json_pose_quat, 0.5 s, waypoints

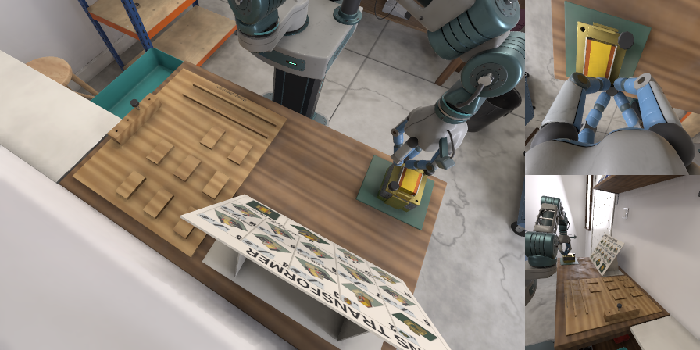R 329 484 96, 3 2 -100, -48 -88 -3, 16, tips 0 -18 157, 17 0 158, 0 17 157, -18 0 157. Base. Camera 758 335 617, -37 -21 -91, -51 86 1
{"arm": {"position": [0.329, 0.484, 0.096], "rotation": [0.012, -0.968, 0.249, -0.011], "gripper": 0.016, "thumb": [0.000, -0.018, 0.157], "index": [0.017, 0.000, 0.158], "middle": [0.000, 0.017, 0.157], "ring": [-0.018, 0.000, 0.157]}, "base": [0.000, 0.000, 0.000]}

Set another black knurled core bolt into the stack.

{"arm": {"position": [0.329, 0.485, 0.095], "rotation": [0.013, -0.968, 0.249, -0.011], "gripper": 0.023, "thumb": [0.000, -0.021, 0.157], "index": [0.021, 0.000, 0.158], "middle": [0.000, 0.021, 0.157], "ring": [-0.020, 0.000, 0.157]}}
